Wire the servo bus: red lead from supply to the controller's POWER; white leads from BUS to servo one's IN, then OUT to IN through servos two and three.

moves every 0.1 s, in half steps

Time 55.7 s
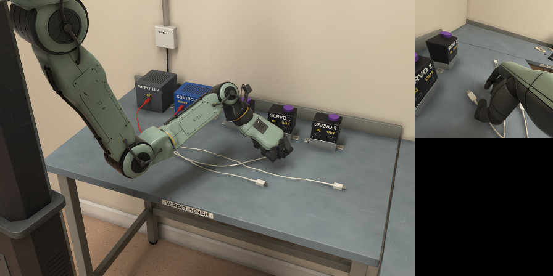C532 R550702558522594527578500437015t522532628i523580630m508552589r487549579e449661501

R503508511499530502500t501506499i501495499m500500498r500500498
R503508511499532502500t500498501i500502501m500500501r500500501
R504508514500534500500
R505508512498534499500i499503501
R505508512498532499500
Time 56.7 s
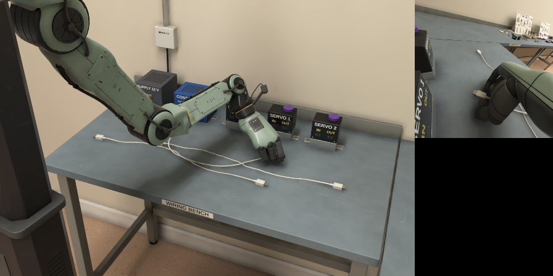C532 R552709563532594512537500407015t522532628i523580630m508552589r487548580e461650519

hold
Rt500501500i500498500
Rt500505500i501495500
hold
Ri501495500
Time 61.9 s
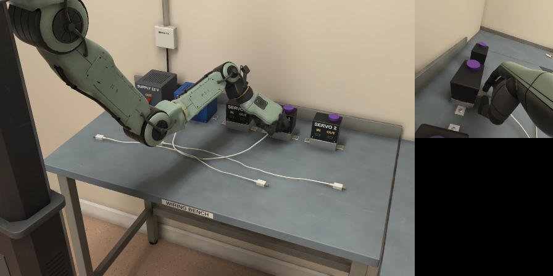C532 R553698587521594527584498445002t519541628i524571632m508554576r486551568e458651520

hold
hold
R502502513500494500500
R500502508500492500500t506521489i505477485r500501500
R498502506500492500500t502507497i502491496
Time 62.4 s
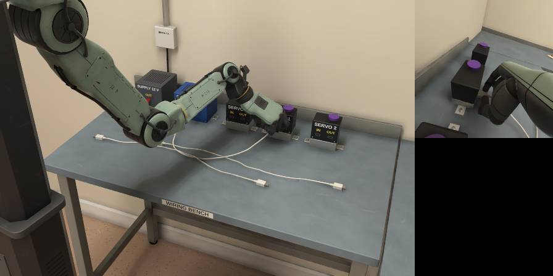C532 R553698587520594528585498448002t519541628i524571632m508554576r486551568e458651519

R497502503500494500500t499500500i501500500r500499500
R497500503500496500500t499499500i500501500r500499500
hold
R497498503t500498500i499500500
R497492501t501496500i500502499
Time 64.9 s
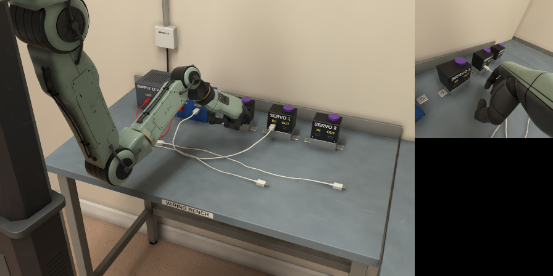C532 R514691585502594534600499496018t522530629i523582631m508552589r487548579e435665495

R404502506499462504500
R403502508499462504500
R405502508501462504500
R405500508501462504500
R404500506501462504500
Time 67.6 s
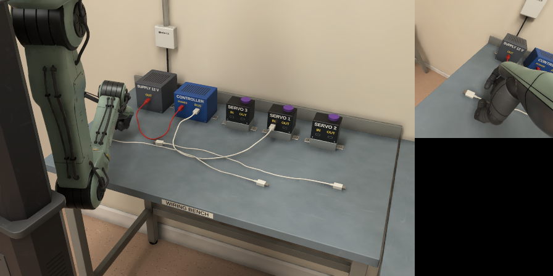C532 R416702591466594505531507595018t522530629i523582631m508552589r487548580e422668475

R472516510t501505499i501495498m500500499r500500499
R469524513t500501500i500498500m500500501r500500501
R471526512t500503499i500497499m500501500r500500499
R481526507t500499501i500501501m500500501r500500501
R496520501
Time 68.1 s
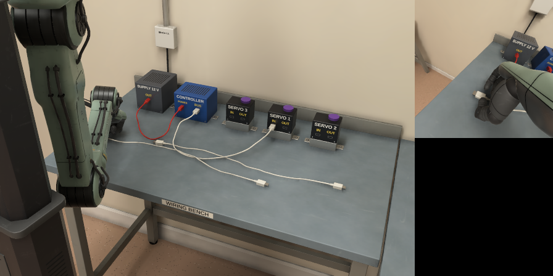C532 R409708594466594504531507595013t522533628i523579630m508552589r487548579e422668476

R501510498
hold
hold
R500500500498500499500t500502500i500498500
Rt500505500i500495500
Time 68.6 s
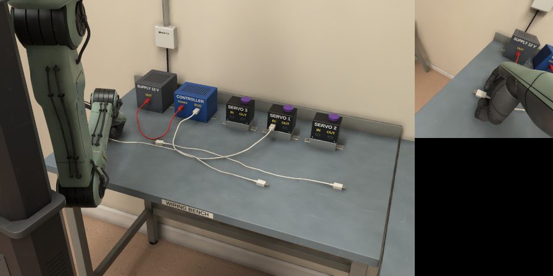C532 R409709594466594504531507595013t522533629i523579631m508552590r487548580e422668476

Ri500495500
Ri501495500
Rt500502500i501495500
Ri501495500
Rt500502499i500495500
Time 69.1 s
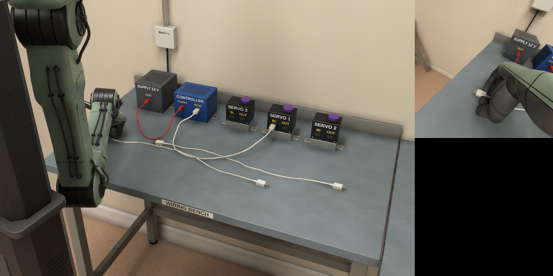C532 R409709594466594504531507595005t522538629i524571631m508552590r487548580e422668476

Rt500503498i500496498r500500499
Rt502514492i503486491m500500497r500500497
Rt503524486i505478484m500499496r500500496
Rt503527485i505475482r500500496
Rt504528484i505473481m500500496r500500496
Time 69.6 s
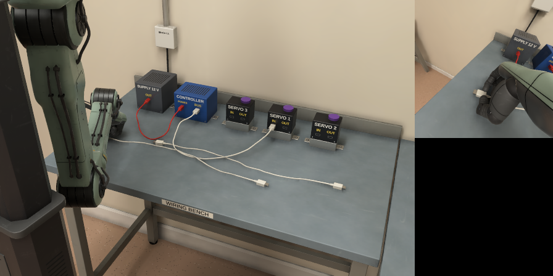C532 R409709594466594504531507595002t522540628i525570631m508551586r487548576e422668476

Rm500500496r500500497
Rm500500496r500500497
Rm500500496r500501497
R503500499500502500500
R516488488498506499500m500500496r500501497
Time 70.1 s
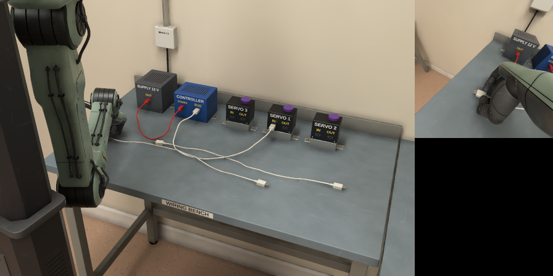C532 R410709593466594504532508594002t522540628i524570631m508552580r487549571e422668476

R534476477497512497500
R553474464493518496500
R567478454491522495500i506472479m500502499r500501498
R572484449491524495500
R574488450489526495500
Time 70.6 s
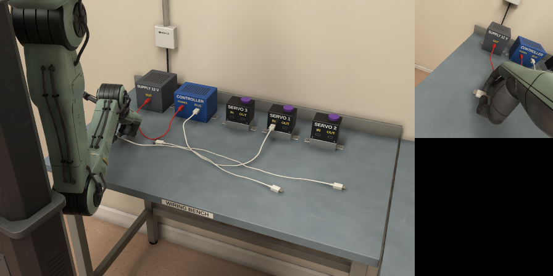C532 R426703582470595504550512586003t522540628i525570631m508553577r487550568e421668469

R575492448489526496500m500501499r500501500
R577492448489524496500
R578492451490524497500
R579492453490526497500
R581494454490526497500
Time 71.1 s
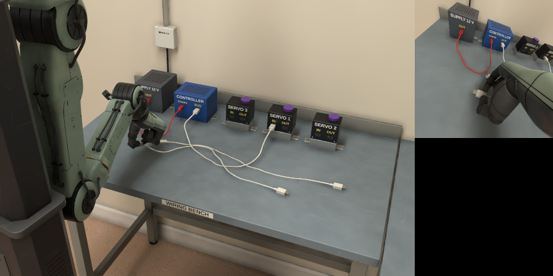C532 R448701568472596503569518570003t522540628i525570631m508554576r487551568e418667465

R583494457492526498500
R582494458494526498500
R583496461494526498500
R585496462494526498500
R587496464494526498500
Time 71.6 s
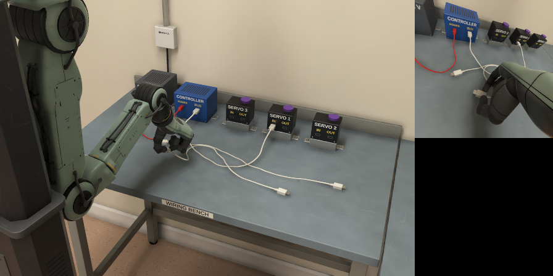C532 R470699557473596505584521550003t522540628i525570631m508554576r487551568e416667468

R588496467496526499500
R589498469497528497500
R590498474499528497500
R591496478499528497500
R593496483499528497500
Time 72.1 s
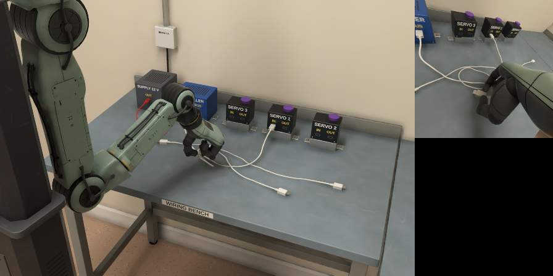C532 R495698549475596511594521527003t522540628i525570632m508554576r487551568e421668476

R593496489501528496500
R594494496504528495500
R592494501504530495500
R591492510504530495500
R589492517504528493500
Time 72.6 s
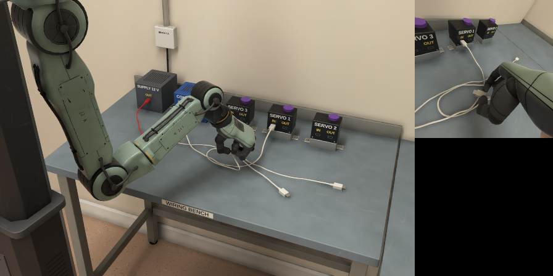C532 R520697550482596520598518501003t522540628i525570632m508554576r487551568e434667485

R587492523505528491500
R588492527505528491500
R585494531505528491500
R583494536505528489500
R579496543505530489500t505527484i506472478
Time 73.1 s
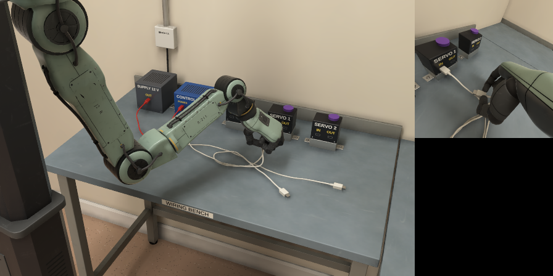C532 R544695558495596528596512476003t522540628i525570632m508554576r487551568e448663496

R572500552505530489500
R557506560506526487500
R541508563506522487500
R529508555505518489500
R522506544502514492500
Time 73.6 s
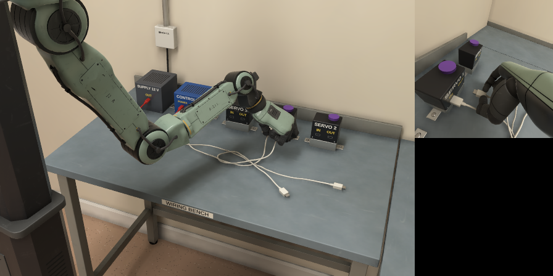C532 R557698573510594532590506456004t523539629i525570631m508554576r487551568e458656508

R517504534502512494500
R513502525502508494500
R506502514501504496500
hold
hold
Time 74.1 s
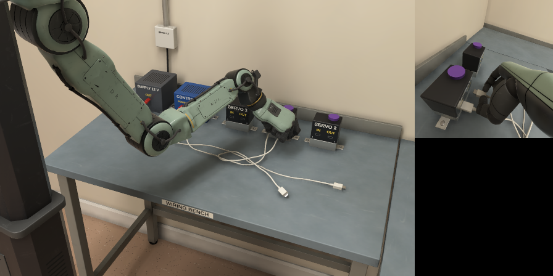C532 R560698578514594532587503451004t523539629i525570631m508554576r487551568e460653512

R500500500
hold
hold
hold
hold
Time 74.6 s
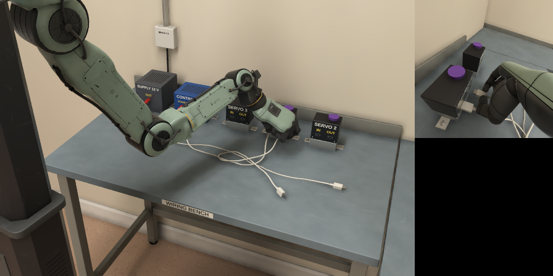C532 R560698578514594532587503451004t523539629i525570631m508554576r487551568e460653512

hold
hold
R503500505500496500500
R507498511500490500500
R507498513
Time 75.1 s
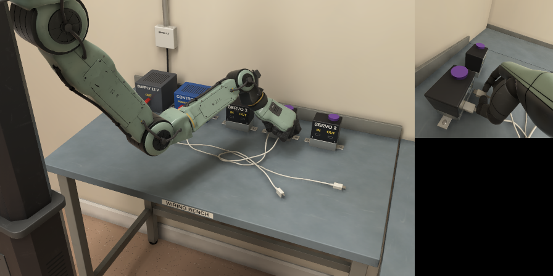C532 R561698579513594532589503455004t523539629i525570631m508554576r487551568e461653512

R505498512
R505498512
R505498510
R503500509500502500500
R502500513502506501500
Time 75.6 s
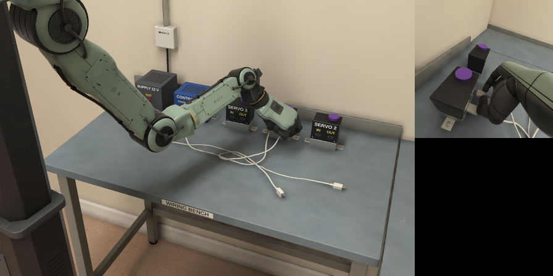C532 R562698581513594532589504454003t522540629i524570631m508554576r487551568e462652514

R502500520502512501500
R502500526500514500500
R503500530501510498500t506527485i507472477
R505502531501506498500t506528483i506473480
R505502531
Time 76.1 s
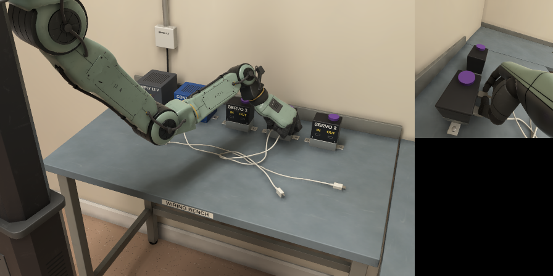C532 R563697583516593532584504446003t518540628i524570632m508554576r487551568e464649518

R504502528
hold
R500502521500500500500
hold
R500502519
R501502517
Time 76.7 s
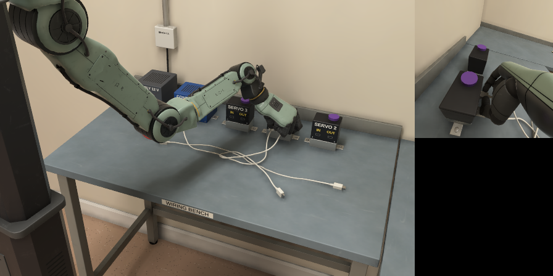C532 R563697584516594531583504445002t516541628i524571632m508554576r487551568e465648520

R500502513500494500500
R498502508498490499500t508520489i505477485
R496502505498490499500t502507497i501492496
R494502505500492500500t499500500i500501500
R492502504t499499500
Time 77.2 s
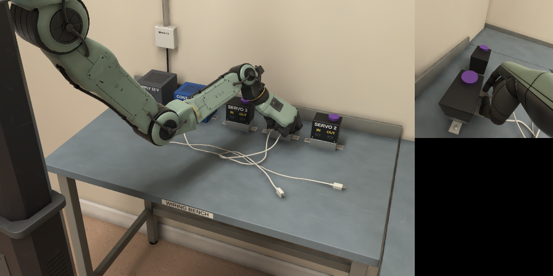C532 R563697584514594532587504450003t517541627i524572632m508554576r487551568e464649518

R495502503
R497498503t500498500i500500499
R497492501t500495500i500501499
R495478496t501492500i499506498m500499504r500499503
R493466487t504493501i499508498m500499507r500498507
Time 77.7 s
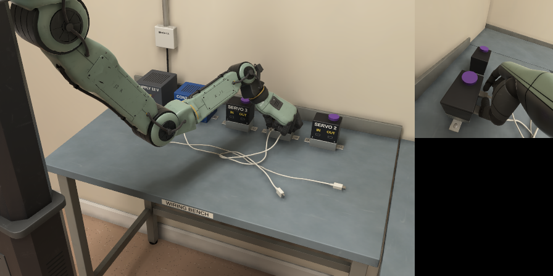C532 R562695584514594532587504451009t516536627i524576631m508554577r487551568e464650517

R489460476t504497501i499505499m500500507r500497508
R485464468t504500501i500501500m500500507r500499507
R490480478m500500506r500499505
R498494493i500499500m500499505r500500503
Rt501500500i500499500
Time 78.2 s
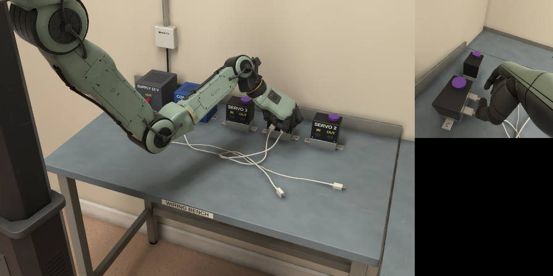C532 R559688579514594532587504451014t521533629i523580630m508553588r487548579e461652514

Rm500500502r500500501
R499500497500502500500t501497500i500502500
R495502482500510500500
R490508465500518500500t500497500i500503500
R486512452498526499500
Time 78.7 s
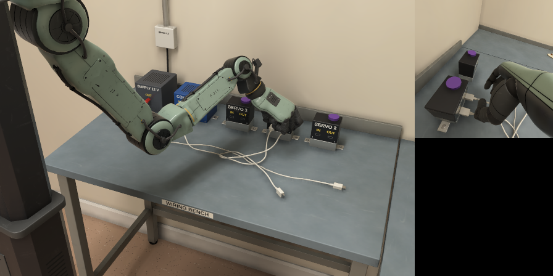C532 R558689575516594531583504445018t522531629i523582630m508553590r487548580e460653513

R484510443498532499500
R482508438498534499500
R482506436498534499500
R482506436498534499500
R482502436498536499500
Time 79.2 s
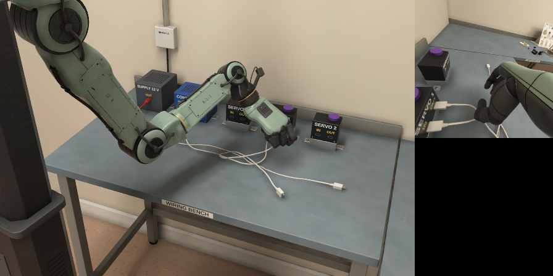C532 R554691558526594524562503422019t522530629i523583630m508553590r487548580e456657508

R482502436497536501500
R484500438497534501500
R484502438498534499500
R482502436498536499500
R482504436497536501500
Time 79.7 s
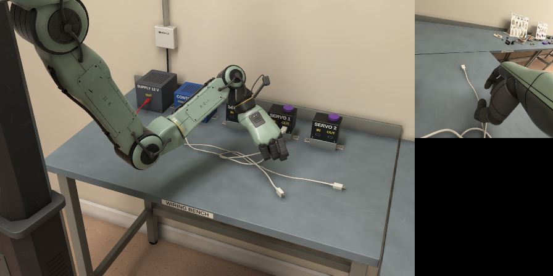C532 R549691540533594513533502406019t522530629i523583630m508553590r487548580e454659505

R484508438497534501500
R484514438497534501500
R484518438497536501500
R483526440497534501500
R485532447497528501500
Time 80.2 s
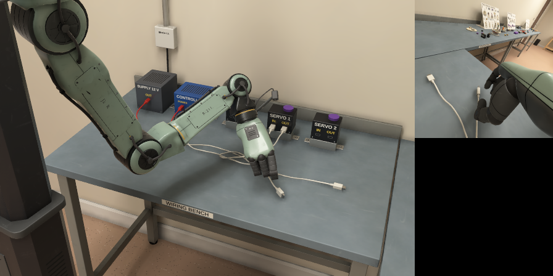C532 R545695522534594501501501400019t522530629i523583630m508553590r487548580e454660501

R491532462497520501500
R496526480498512499500
R498516493500506500500
R499506497
hold
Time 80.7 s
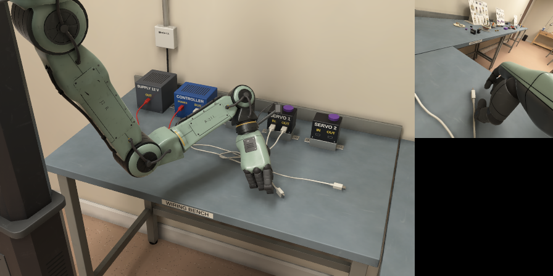C532 R543701516534594497490500400019t522530629i523583630m508553590r487548580e453660500

hold
R500500500
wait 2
R513504493
R527510487
R537514482500502500500
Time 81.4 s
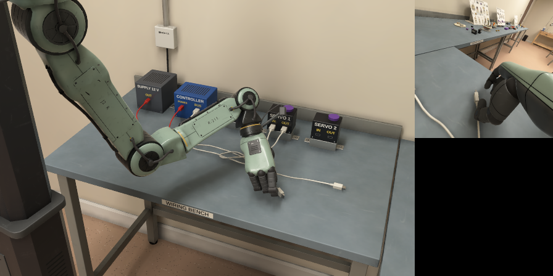C532 R547703514534594497490500401019t522530629i523583630m508553590r487548580e455660500

R542516480
R535520482
R524520489
R513520493
R503516499
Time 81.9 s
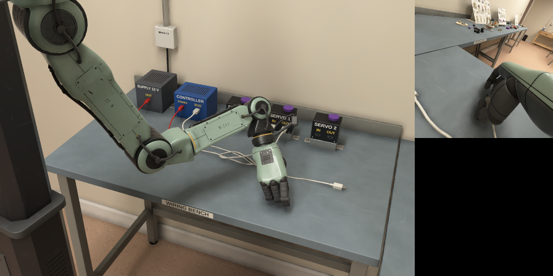C532 R554708511534594496489500401019t522530629i523583630m508553590r487548580e460658500

R494508498
R489502496
R487500496
R489498496
R489494496
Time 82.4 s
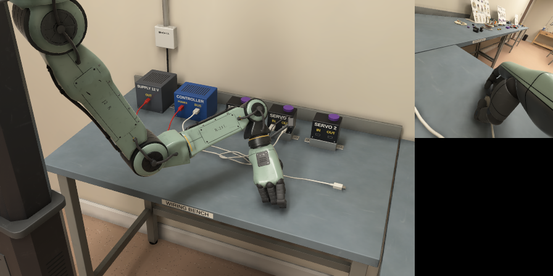C532 R551708510534594496489500401019t522530629i523583630m508553590r487548580e458659499

R491490495
R489490495
R489492495
R490492497
R492492498
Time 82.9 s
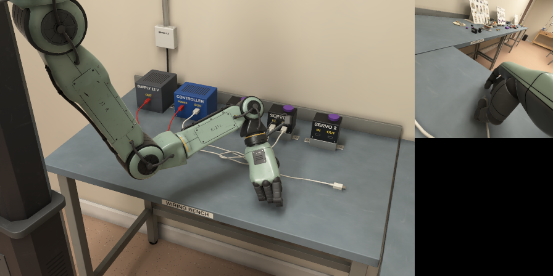C532 R549706509534594497489500401019t522530629i523583630m508553590r487548580e455660497

R493488502500502500500
R492484506500504500500
R485486514498506499500
R476492522498508499500
R476494524499508502500
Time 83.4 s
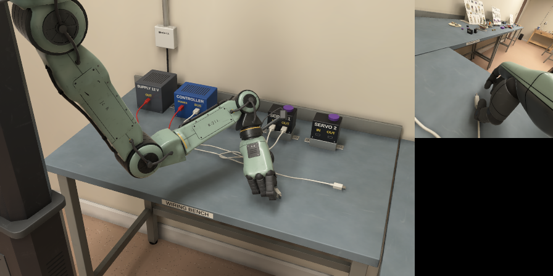C532 R544703512534594494484499401019t522530629i523583630m508553590r487548580e455660499

R482496517501506503500
R491498510
R497500503500502500500
R499500502
hold
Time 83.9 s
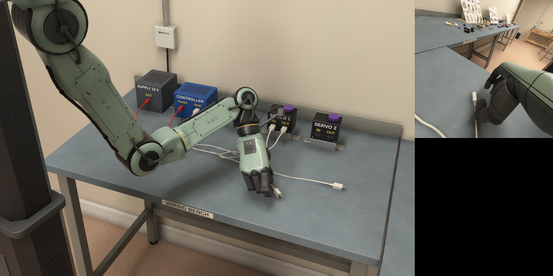C532 R542702514534594493482500402019t522530629i523583630m508553590r487548580e455660500

hold
hold
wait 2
R500502500e498492499
Re497482497
Re497472497
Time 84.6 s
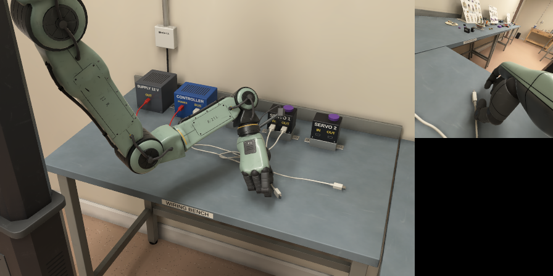C532 R542703514534594493482500402019t522530629i523583630m508553590r487548580e455658500

Re497468497
Re497466497
Re498468499
R500498500e498472499
Re498478499
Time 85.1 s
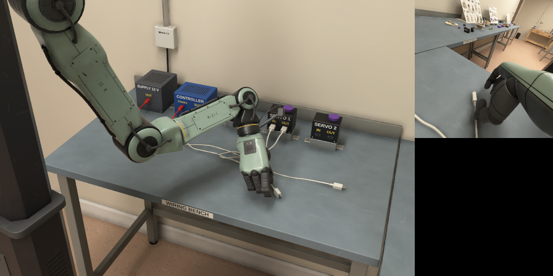C532 R542702514534594493482500402019t522530629i523583630m508553590r487548580e454649500

hold
hold
hold
hold
R504500499500508500500
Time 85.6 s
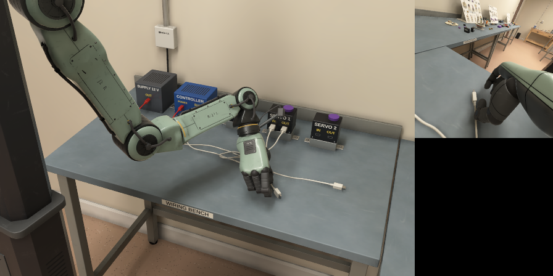C532 R542703514534594493481500402019t522530629i523583630m508553590r487548580e454648500

R509502497500516500500
R516504495500524500500
R520506496500530500500
R521506494500532500500
R519508493502530501500
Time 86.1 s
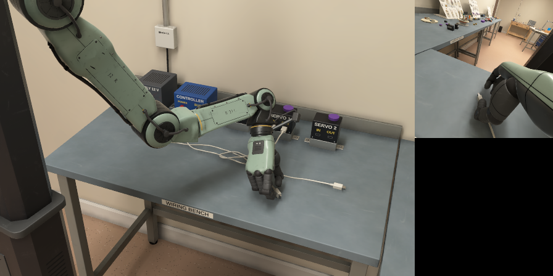C532 R547704512531594485457500410019t522530629i523583630m508553590r487548580e465642505

R514512494502526501500
R510518495500522500500
R505518497500512500500
R500514500
R494506498
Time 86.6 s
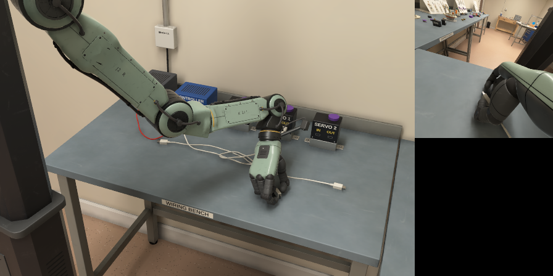C532 R549708511529594481445500416019t522530629i523583630m508553590r487548580e474636508

R492498498
R490494497
R490494497
R492492498
R490492497
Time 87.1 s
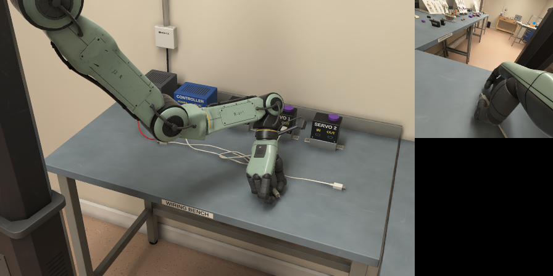C532 R546707511529594481446500416019t522530629i523583630m508553590r487548580e471638506

R489494496
R489496496
R490498497
R490500497
R489500496
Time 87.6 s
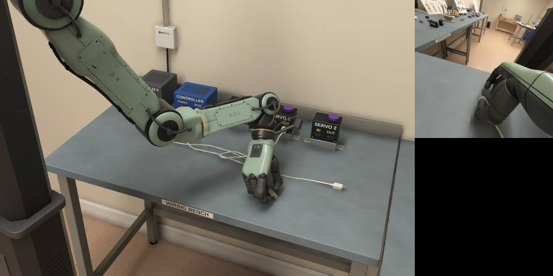C532 R543706510529594481445500416019t522530628i523583630m508553590r487548580e468640505

R489500496
R490502497
R492502498
hold
hold
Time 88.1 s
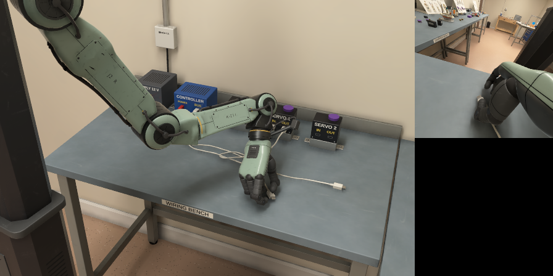C532 R541706509529594481446500416019t522530628i523583630m508553590r487548580e466642504

hold
R503492503
R508486509
R511488526
R513496540499502502500
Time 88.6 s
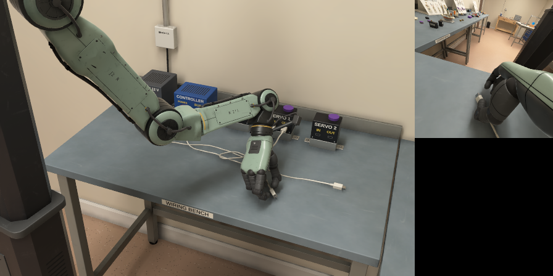C532 R543704513529594481445500416019t522530628i523583630m508553590r487548580e467640506

R513498540
R509498532
R505498518
hold
R500500500
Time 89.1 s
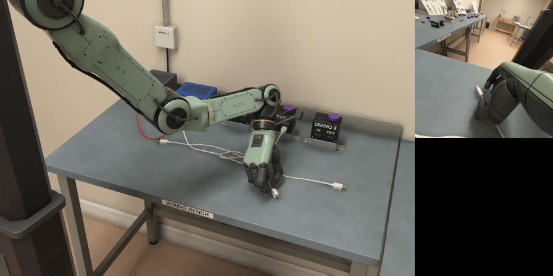C532 R545704519528594481445499417019t522530628i523583630m508553590r487548580e472636511

hold
hold
hold
hold
R500504500
R501510503
